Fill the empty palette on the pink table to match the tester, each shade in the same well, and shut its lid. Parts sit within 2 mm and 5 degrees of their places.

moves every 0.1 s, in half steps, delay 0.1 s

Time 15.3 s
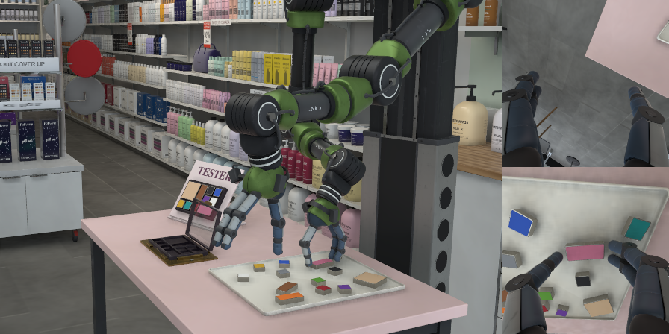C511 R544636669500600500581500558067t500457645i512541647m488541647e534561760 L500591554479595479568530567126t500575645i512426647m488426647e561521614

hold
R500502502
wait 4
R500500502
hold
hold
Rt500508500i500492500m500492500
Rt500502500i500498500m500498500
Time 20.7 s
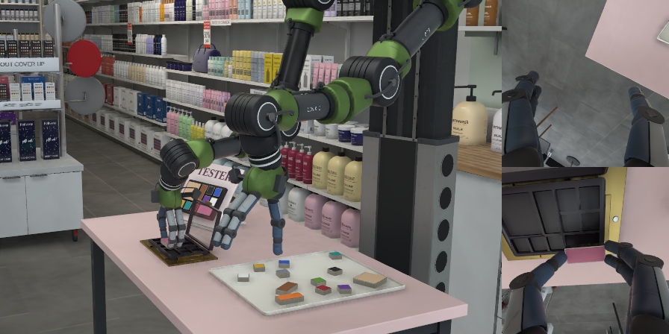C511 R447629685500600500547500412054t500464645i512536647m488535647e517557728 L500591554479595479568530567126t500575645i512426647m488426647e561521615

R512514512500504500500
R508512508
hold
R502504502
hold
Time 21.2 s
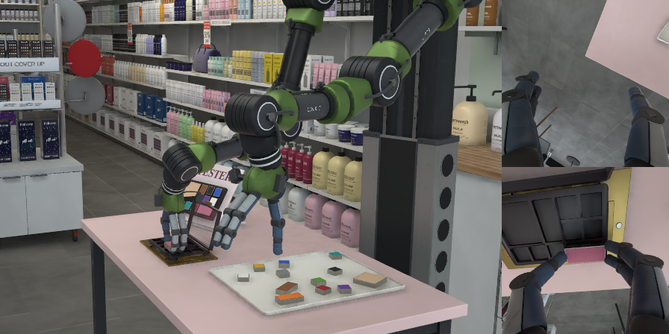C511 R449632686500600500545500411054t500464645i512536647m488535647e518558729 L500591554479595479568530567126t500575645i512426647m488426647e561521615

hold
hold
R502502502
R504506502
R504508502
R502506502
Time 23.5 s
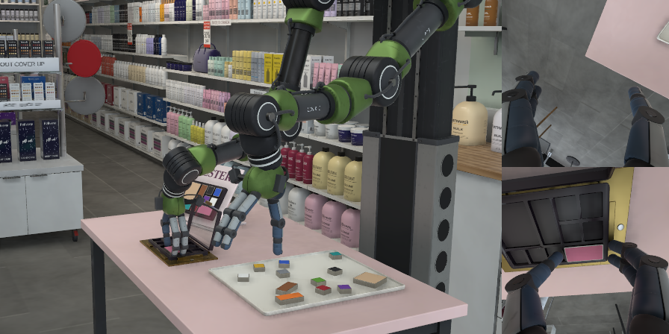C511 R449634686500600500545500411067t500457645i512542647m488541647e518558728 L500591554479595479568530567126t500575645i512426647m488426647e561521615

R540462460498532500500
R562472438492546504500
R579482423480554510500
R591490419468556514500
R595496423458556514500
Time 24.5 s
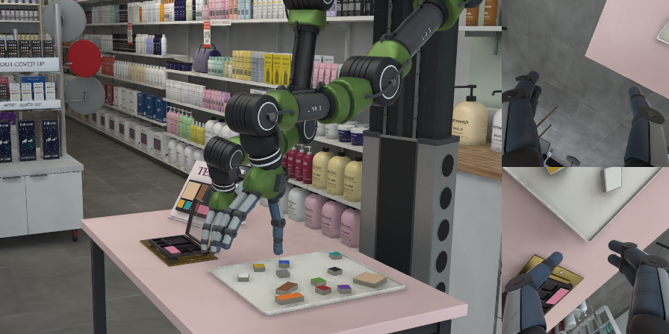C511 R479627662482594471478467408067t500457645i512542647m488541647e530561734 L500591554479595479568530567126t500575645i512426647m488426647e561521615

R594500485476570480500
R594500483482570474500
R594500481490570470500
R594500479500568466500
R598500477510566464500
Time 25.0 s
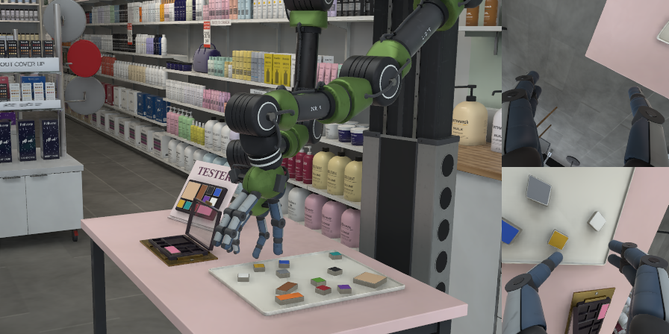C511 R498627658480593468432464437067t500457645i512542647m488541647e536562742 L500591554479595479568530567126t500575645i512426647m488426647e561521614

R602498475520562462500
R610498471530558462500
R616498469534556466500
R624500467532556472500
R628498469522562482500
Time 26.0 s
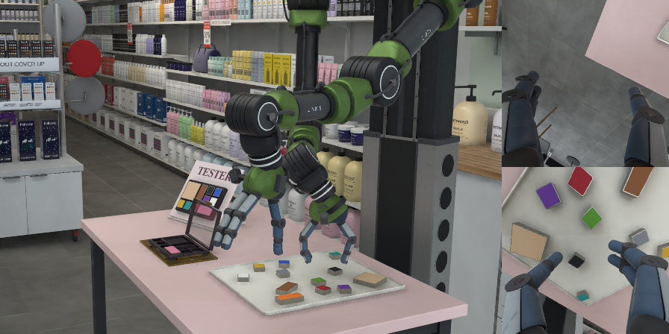C511 R547627647499600501402499519067t500457645i512542647m488541647e537561734 L500591554479595479568530567126t500575645i512426647m488426647e561521615

R614506475496570498500
R598510477496562498500
R574516482496546498500
R548520488498530500500
R526520494
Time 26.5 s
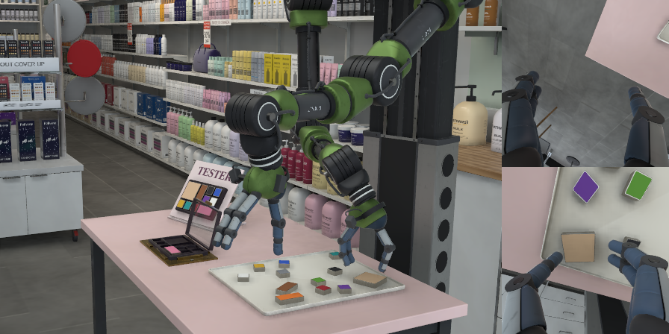C511 R568629642500600501419499559067t500457645i512542647m488541647e540561736 L500591553479595479568530567126t500575645i512426647m488426647e561521614

R510512498498506500500
hold
hold
hold
hold
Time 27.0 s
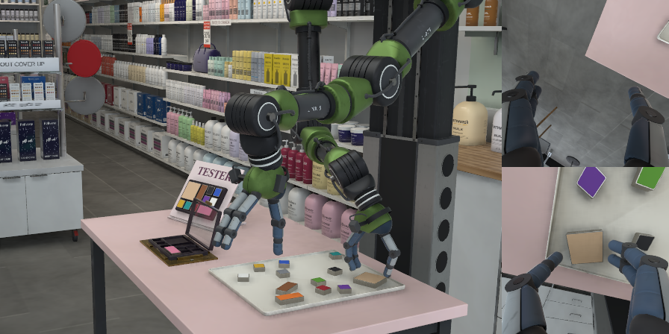C511 R570632641500600500422500563067t500457645i512542647m488541647e541561736 L500591553479595479568530567126t500575645i512426647m488426647e561521614

hold
hold
R500500504
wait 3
R500506502
R500514504
R500520504
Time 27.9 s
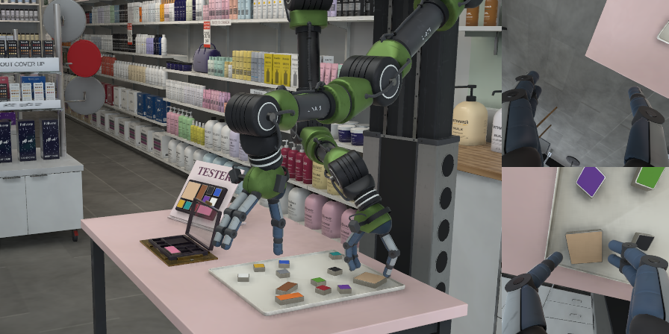C511 R570632641500600500422500563067t500457645i512542647m488541647e541561736 L500591554479595479568530567126t500575645i512426647m488426647e561521614

R500520504
R500516504
R500512502
R500508502
R500506502
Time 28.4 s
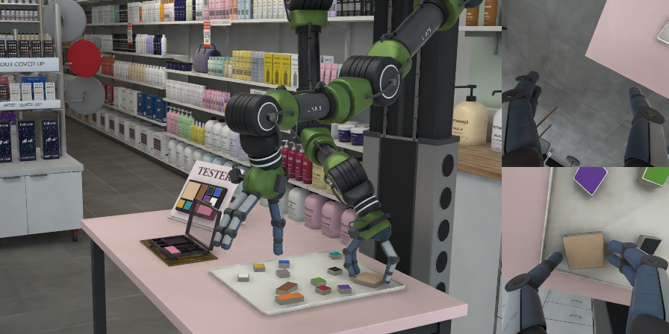C511 R570636641500600500422500563067t500457645i512542647m488541647e541561736 L500591553479595479568530567126t500575645i512426647m488426647e561521614

hold
hold
hold
Rt500504500i500496500m500496500
Rt500508500i500493500m500493500
Rt500504500i500497500m500497500
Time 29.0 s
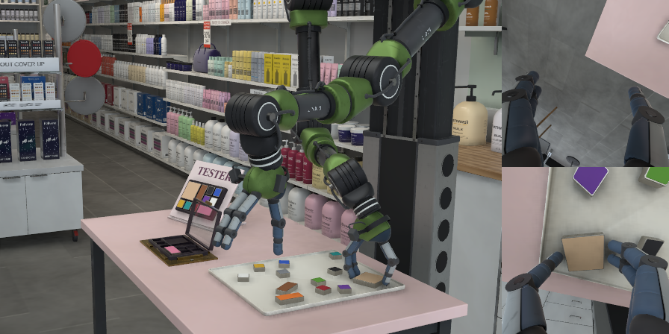C511 R570637641500600500422500563063t500459645i512540647m488540647e541561735 L500591553479595479568530567126t500575645i512426647m488426647e561521614

Rt500502500i500497500m500497500
Ri500495500m500495500
hold
R500496502t500501500i500499500m500499500
R498480504t500507499i500498499m500498499
R494462506t500512498i500495499m500495499
R476444510500502500500t500513498i500492499m500492499
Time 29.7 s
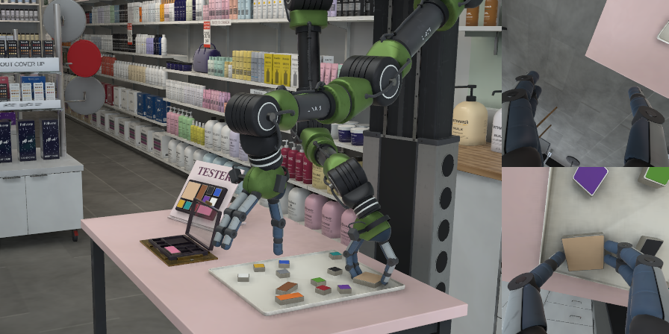C511 R570636641500600500422500563056t500462645i512536647m488535647e541561735 L500591553479595479568530567126t500575645i512426647m488426647e561521614

R452438518500504500500t500511499
R420450527500508500500i500490498m500490498
R394470535500510500500
R376488541500510500500t500511498
R370496543500510500500
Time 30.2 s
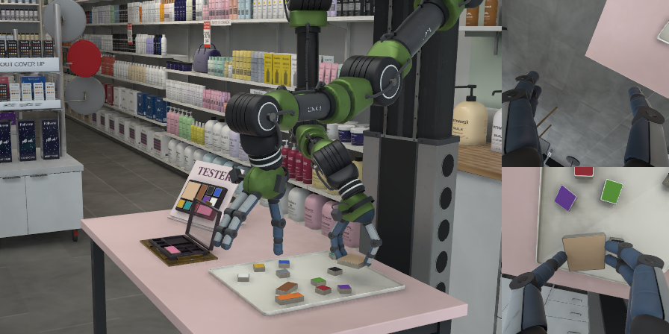C511 R558626645500600500424500565054t500464645i512535646m488535646e539562743 L500591553479595479568530567126t500575645i512426647m488426647e561521614

R368498545500510502500
R370498543500512502500
R372498543502512502500
R372498541502512502500
R372498541502510502500
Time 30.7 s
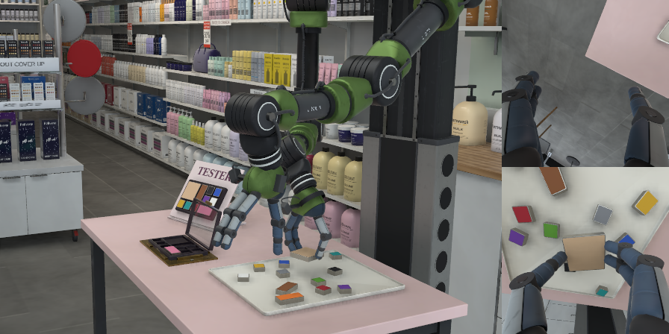C511 R531625654501600500430501571054t500464645i512535646m488535646e539562750 L500591554479595479568530567126t500575645i512426647m488426647e561521614

R370498543500510502500
R370498543500510502500
R372498545500510502500
R372498545502510502500
R370498545502512502500
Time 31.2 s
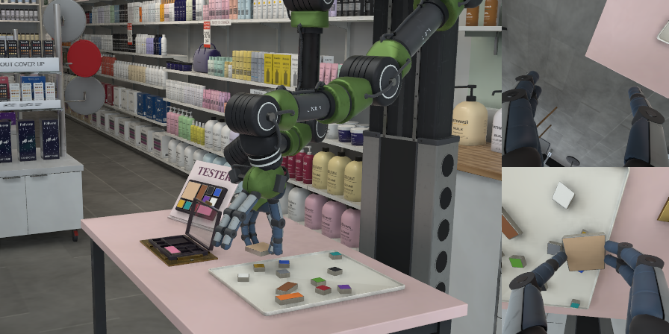C511 R504625662501600500435501576054t500464645i512535646m488535646e539562748 L500591554479595479568530567126t500575645i512426647m488426647e561521614

R370496543502512502500
R370496543502512502500
R374494551500510502500
R382494561500510502500
R397496581500510502500
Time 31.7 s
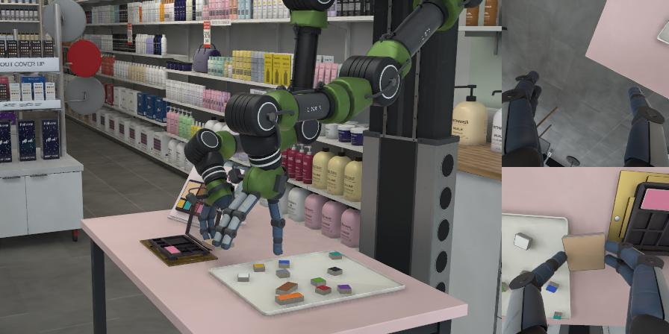C511 R476625671500600500442500581054t500464645i512535646m488535646e532562742 L500591554479595479568530567126t500575645i512426647m488426647e561521614

R411498599502512500500
R427502616502512500500
R437504624502512500500
R447506624502510502500
R453510618502510502500
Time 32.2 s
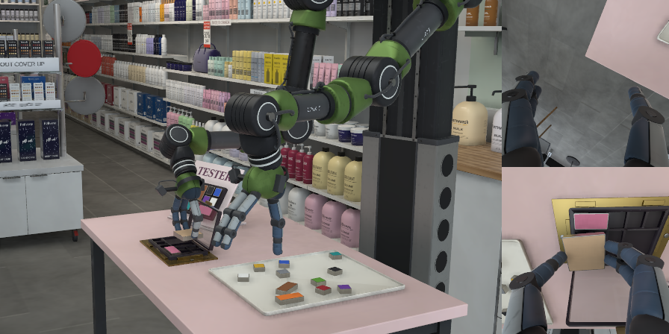C511 R457625692501600500448501586054t500464645i512535646m488535646e527561742 L500591554479595479568530567126t500575645i512426647m488426647e561521615

R461516602502508502500
R469524582502508500500
R482528554
R490528532
R498518514
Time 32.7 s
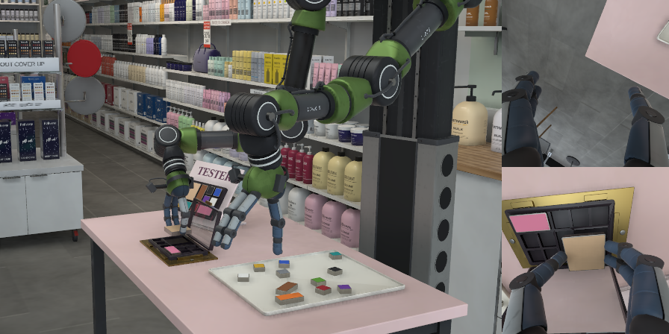C511 R449629712501600500454500589054t500464645i512535646m488535646e525561745 L500591554479595479568530567126t500575645i512426647m488426647e561521614

hold
hold
hold
R502498500
hold
hold
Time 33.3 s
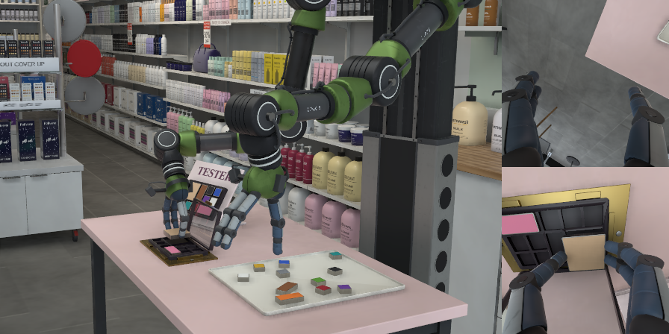C511 R448631713500600500454500589054t500464645i512535646m488535646e524561745 L500591554479595479568530567126t500575645i512426647m488426647e561521614

hold
R502498498
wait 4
R502504502
R502508502
R502510502
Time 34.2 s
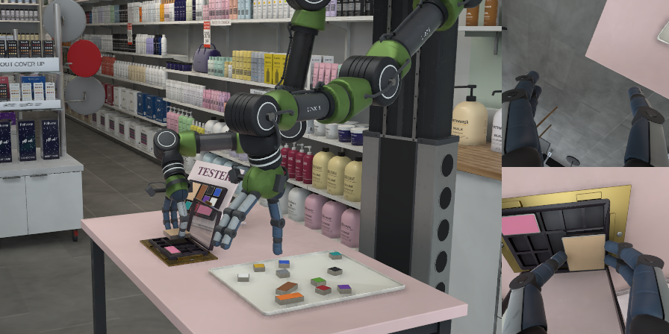C511 R448631713500600500454500589054t500464645i512535646m488535646e524561745 L500591554479595479568530567126t500575645i512426647m488426647e561521614

R502510502
R500508500
R502508500
R502506500
R502504500
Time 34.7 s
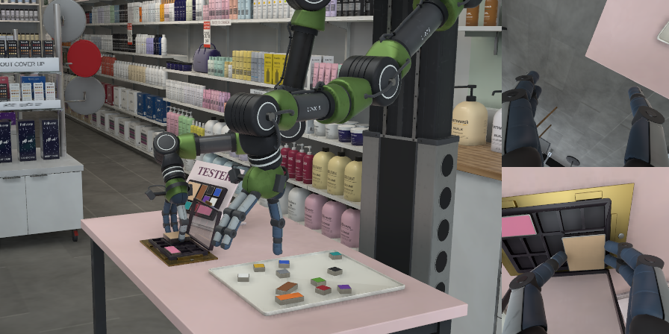C511 R448633713500600500454500589054t500464645i512535646m488535646e524561745 L500591554479595479568530567126t500575645i512426647m488426647e561521614

R502502500
hold
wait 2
Rt500506499i500495500m500495500
Rt500499500i500499500m500499500
Rt500498500i500501500m500501500
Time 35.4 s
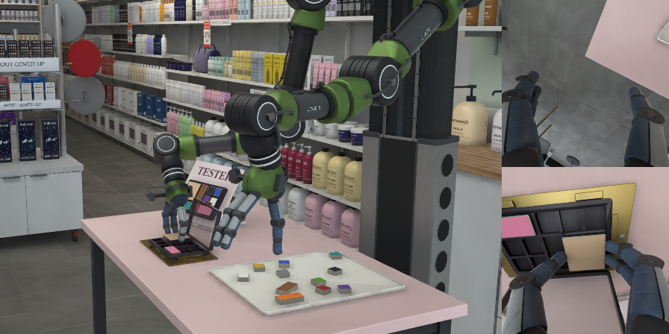C511 R448634713500600500454500589054t500464645i512536646m488536646e524561745 L500591554479595479568530567126t500575645i512426647m488426647e561521614

Rt500497500i500503500m500503500
Rt500497500i500504500m500504500
Rt500496500i500505500m500505500
Ri500503500m500503500
hold
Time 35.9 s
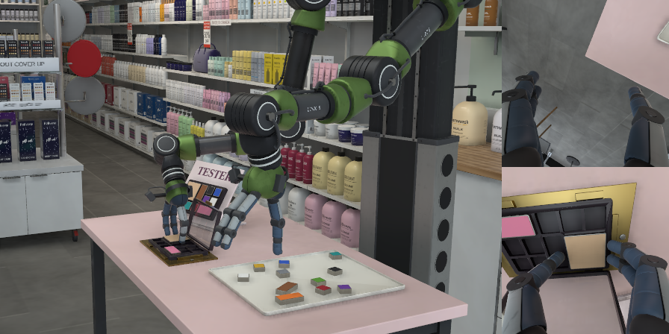C511 R448634713500600500454500589064t500459645i512541647m488541647e524561745 L500591554479595479568530567126t500575645i512426647m488426647e561521614

hold
Rt500499500
R502492502
R502480502
R502468502
R502464502
R502470502
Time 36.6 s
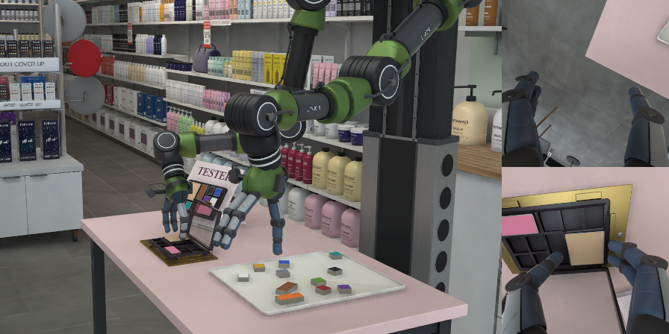C511 R448631713500600500454500589066t500458645i512541647m488541647e524561745 L500591554479595479568530567126t500575645i512426647m488426647e561521614

hold
R502492500
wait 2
Rt500498501i500502501m500502501
Rt500490502i500510502m500510502
Rt500480502i500521502m500520502
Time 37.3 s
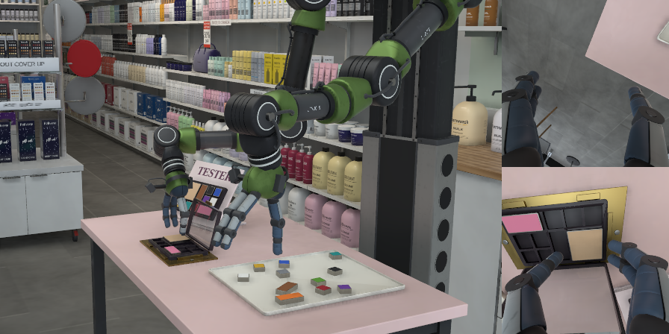C511 R448628713500600500454500589068t500457645i512542647m488542647e525561745 L500591554479595479568530567126t500575645i512426647m488426647e561521614

Rt500475500i500523500m500523500
Rt500478498i500522498m500522498
Rm500514498
hold
hold
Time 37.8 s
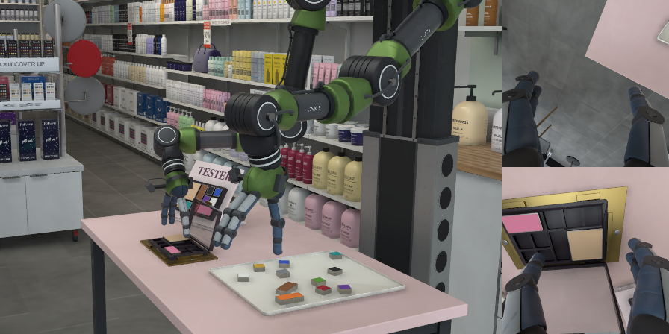C511 R448628713500600500454500589126t500427646i512572647m488571647e525561745 L500591554479595479568530567126t500575645i512426647m488426647e561521614

Rt500499500
R506496492500498500500t500509500i500492500m500492500
R516494476500496500500t500512500i500488500m500488500
R530494454500492500500t500511499i500490499m500490499
R542496432500490500500t500511499i500490499m500490499
R553496412500486502500t500512500i500490500m500489500
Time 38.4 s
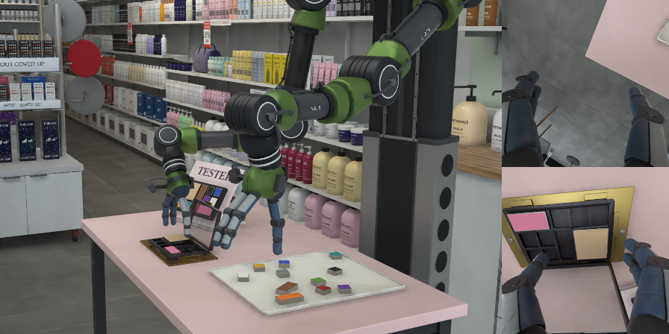C511 R450628710500600501452500588109t500436646i512562647m488562647e526561745 L500591554479595479568530567126t500575645i512426647m488426647e561521614

R563496396498484500500t500513500i500488500m500488500
R571496386498480500500t500513499i500488500m500488500
R575496382498480500500t500512494i500489497m500488496
R581498383498480500500t500513488i500488491m500488491
R585498385498480500500t500513486i500487485m500487485
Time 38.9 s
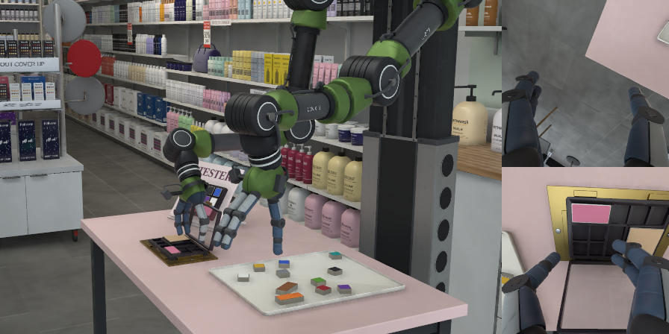C511 R463627689500600501442499581072t500456644i512545646m488545646e529561743 L500591554479595479568530567126t500575645i512426647m488426647e561521614

R589498389498480500500t500511490i500489487m500489488
R591500393498480500500t500509495i500490493m500490493
R595500397498480498500t500500499i500501500m500501500
R597500401498480498500t500505498i500496499m500496499
R601500401498480498500t500502499i500498499m500498499
